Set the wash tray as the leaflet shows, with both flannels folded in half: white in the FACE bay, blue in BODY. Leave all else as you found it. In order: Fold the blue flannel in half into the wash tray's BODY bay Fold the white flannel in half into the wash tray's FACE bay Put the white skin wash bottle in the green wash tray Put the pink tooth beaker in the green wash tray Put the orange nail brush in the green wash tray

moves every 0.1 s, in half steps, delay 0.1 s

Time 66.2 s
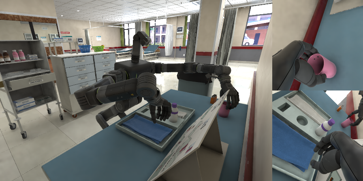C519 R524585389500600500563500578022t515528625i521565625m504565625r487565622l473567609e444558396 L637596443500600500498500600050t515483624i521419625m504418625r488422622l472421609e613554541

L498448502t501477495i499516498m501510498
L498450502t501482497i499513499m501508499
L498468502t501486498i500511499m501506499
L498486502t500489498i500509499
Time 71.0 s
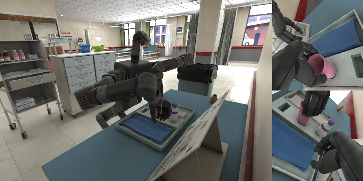C519 R524585389500600500563500578022t515528625i521565625m504565625r487565622l473567609e445558396 L528589437512598488534508594051t515486624i521420625m504419625r488425622l472423609e595534513

L502502502503500504500
L506504499505500507500
L507504497508500511500
L511506494508500513500
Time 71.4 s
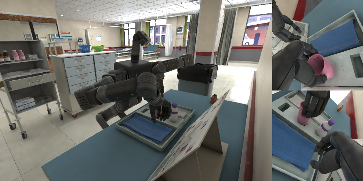C519 R524585389500600500563500578022t515528625i521565625m504565625r487565622l473567609e445558396 L529590437508599491533506594051t515485624i521420625m504419625r488425622l472423609e596536513

L511508492508500513500
L511510494508500511500
L507512497508500509500
L504516499
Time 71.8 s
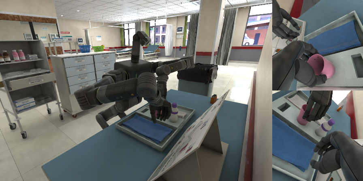C519 R524585389500600500563500578022t515528625i521565625m504565625r487565622l473567609e445558396 L531592435501600497533503594051t515485624i521420625m504419625r488425622l472423609e597540514

L502518502503500504500
hold
hold
Lt501484498i500510499
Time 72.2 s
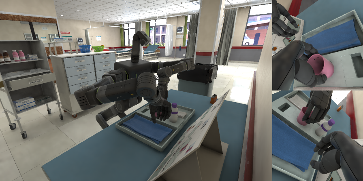C519 R524585389500600500563500578022t515528625i521565625m504565625r487565622l473567609e445558396 L531595435498600499533502594051t515485624i521420625m504419625r488425622l472423609e598543514

Lm500506500
Li499511499
Lt500492499i499505499m500503499
Lt499500500i499500500m500500499
L501504504t500501500i500499500m500499500r500499500l500499500
Lt500501500i500499500m500498500r500498500l500498500
Lt500502500i500498500m500498500r500497500l500497500
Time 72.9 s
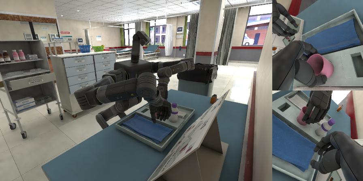C519 R524585389500600500563500578022t515528625i521565625m504565625r487565622l473567609e445558396 L531595435498600499533502594054t515487624i521418625m504417625r488425622l472423609e598543513

Lt500503500i500497500m500497500r500496500l500496500
Lt500509500i500492500m500492500r500488500l500488499
Lt500511500i500491500m500491500r500485500l500486498
Lt500508500m500495500
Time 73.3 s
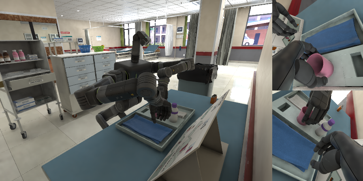C519 R524585389500600500563500578022t515528625i521565625m504565625r487565622l473567609e445558396 L531596435498600499533502594067t515493624i521412625m504411625r488415622l472413609e598543514

hold
hold
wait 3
L498486502
L498466502e494476499
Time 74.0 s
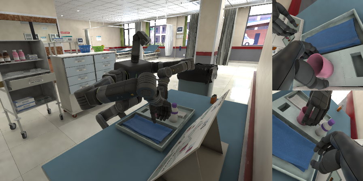C519 R524585389500600500563500578022t515528625i521565625m504565625r487565622l473567609e445558396 L531595435498600499533502594076t515499624i521408625m504408625r488408622l472406607e598543514

L503444504
L506430509500504500500
L525430524500508498500m500499500r500499500
L553446545500514498500
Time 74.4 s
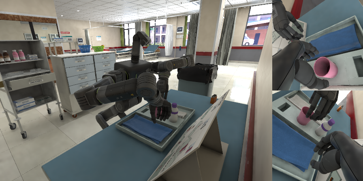C519 R524585389500600500563500578022t515528625i521565625m504565625r487565622l473567609e445558396 L533583437499600499536501593076t515499624i521408625m504408625r488407622l472406607e599536517

L579466563500516500500t500501500i500499500m500498500r500499500l500499500
L590484567500516500500e551524586
L593498564502516500500t500501500i500499500r500499500l500499500e545528587
L593502562502516500500t500501500i500499500e539532586
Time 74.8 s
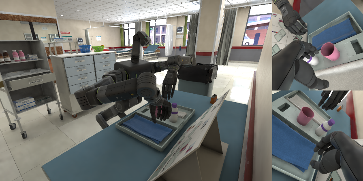C519 R525585389500600500563500578022t515528625i521565625m504565625r487565622l473567609e445558396 L548578448499600498544502590078t515500624i521407625m504406625r488406622l472405607e607539530

L594506558502516500500t500501500i500499500m500499500r500498500l500499499e532536582
L598508555502514500500i500499500e525536577
L599510553500514498500t500501500i500499500e518534572
L599512553500514498500i500499500e512532565
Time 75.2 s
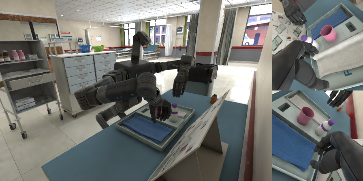C519 R524585389500600500563500578022t515528625i521565625m504565625r487565622l473567609e444558396 L571580460499600499555501584081t515501624i521406625m504405625r488405622l473407608e614547550

L603512550502514500500t500501500i500499500m500499500r500499500l499496498e509530557
L603512548502512500500i500499500e505526548
L602510544502512498500t500501500i500499500m500498500l499495498e503524540
L602508544500512498500e500516535
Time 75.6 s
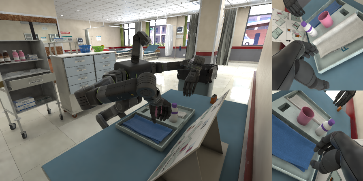C519 R524585389500600500563500578022t515528625i521565625m504565625r487565622l473567609e444558396 L589583468499600499561501579083t515502624i521404625m504405625r488404622l473407608e615552560

L602510546500510500500t500501500i500499500r500499500e500512524
L606506545500510500500l500498499e500508520
L604508546502510498500e500508510
L606508543502510498500e500504500
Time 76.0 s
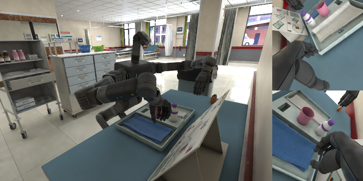C519 R524585389500600500563500578022t515528625i521565625m504565625r487565622l473567609e444558396 L611585477499600499567501574085t515503624i521403625m504403625r488403622l472403606e616555566

L604508544500508498500e501502494
L602510546500508498500e502500487
L596512545502508498500
L589514542502506498500
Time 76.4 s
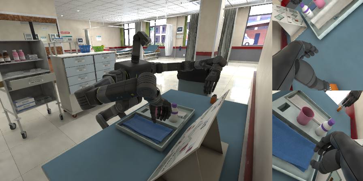C519 R524585389500600500563500578022t515528625i521565625m504565625r487565622l473567609e444558396 L632587486500600499572501570085t515503624i521403625m504403625r488403622l472404606e616556566

L574518537502506498500
L554520529
L532518518
hold
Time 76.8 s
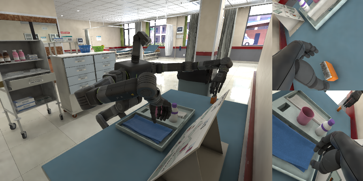C519 R525585389500600500563500578022t515528625i521565625m504565625r487565622l473567609e444558396 L646591493500600500574500567085t515503624i521403625m504403625r488403622l472404606e616556561

hold
hold
L498498502500500500500
L498500502
L498512500
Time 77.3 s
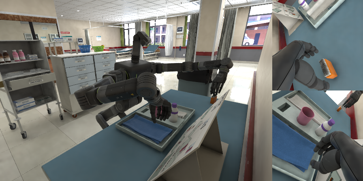C519 R524585389500600500563500578022t515528625i521565625m504565625r487565622l473567609e444558396 L647592493501600500574499567085t515503624i521403625m504403625r488403622l472404606e616557561

L498526498
L496540499
L496546499
L496542501498500502500
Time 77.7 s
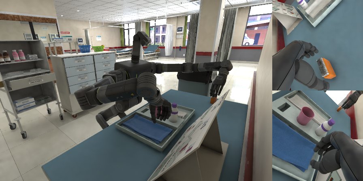C519 R524585389500600500563500578022t515528625i521565625m504565625r487565622l473567609e444558396 L647598493500600500574499567085t515503624i521403625m504403625r488403622l472404606e616561561

L498530502e500508500
L498514502
L498502502
hold
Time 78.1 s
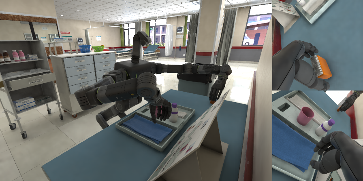C519 R525585389500600500563500578022t515528625i521565625m504565625r487565622l473567609e444558396 L647604493499600500574501567085t515503624i521403625m504403625r488403622l472404606e616562562

Lt500497500i500503500m500503500r500501500l500503501
Lt500491500i500508500m500508500r500507500l500508503
Lt500488500i500512500m500512500r500511500l500512502
Lt500488500i500512500m500512500r500511500l500510500
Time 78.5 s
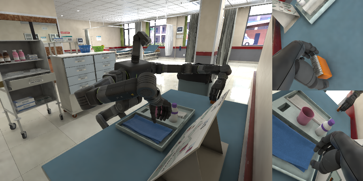C519 R524585389500600500563500578022t515528625i521565625m504565625r487565622l473567609e444558396 L647604492499600500574501567069t515495624i521411625m504411625r488410622l473414610e616562562

Lt500489500i500511500m500511500r500511500l500502499
Lt501491500i500504500m500502500r500507500l499500500
Lt502478497i500509499m501504499
Lt503464492i500516498m501507498l500502500
